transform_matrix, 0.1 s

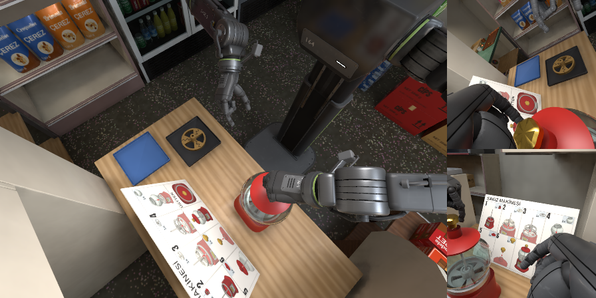R 442 -25 1162, -9 63 -77, 99 14 0, 37, tips 12 5 104, 12 74 106, 6 36 62, -9 34 55, -18 32 50. L 514 190 1167, 0 2 -100, -50 87 2, 20, tips 13 -18 104, 12 -63 106, 6 -38 52, -8 -36 47, -18 -35 43. Base. Camera 682 199 1667, -25 -31 -92, -77 64 -1
right matrix: -0.112 0.990 -0.091 0.442 0.759 0.144 0.635 -0.025 0.641 0.002 -0.767 1.162; gripper: 0.037; thumb: 0.012 0.005 0.104; index: 0.012 0.074 0.106; middle: 0.006 0.036 0.062; ring: -0.009 0.034 0.055; little: -0.018 0.032 0.050
left matrix: -0.868 -0.496 -0.003 0.514 -0.496 0.868 0.022 0.190 -0.008 0.021 -1.000 1.167; gripper: 0.020; thumb: 0.013 -0.018 0.104; index: 0.012 -0.063 0.106; middle: 0.006 -0.038 0.052; ring: -0.008 -0.036 0.047; little: -0.018 -0.035 0.043
base: 0.000 0.000 0.000

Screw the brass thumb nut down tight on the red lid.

right matrix: -0.112 0.990 -0.090 0.443 0.760 0.144 0.634 -0.024 0.640 0.003 -0.768 1.163; little: -0.018 0.033 0.049
left matrix: -0.450 -0.893 -0.004 0.513 -0.893 0.450 0.011 0.190 -0.008 0.009 -1.000 1.168; gripper: 0.023; thumb: 0.013 -0.014 0.104; index: 0.012 -0.065 0.106
